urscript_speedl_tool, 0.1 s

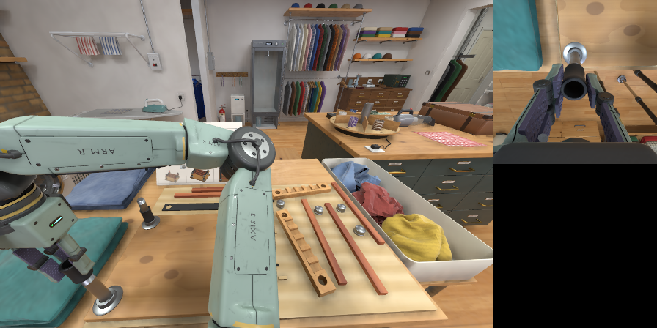R -325 322 163, 0 100 0, 100 0 2, 28. Base. Camera 511, 0 52 85, 100 0 0

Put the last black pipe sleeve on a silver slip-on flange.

speedl(in_tool([-0.009, -0.004, 0.022, 0.00, 0.00, 0.00]), a=5)
rq_move(255)
set_base([0.000, 0.000, 0.00])
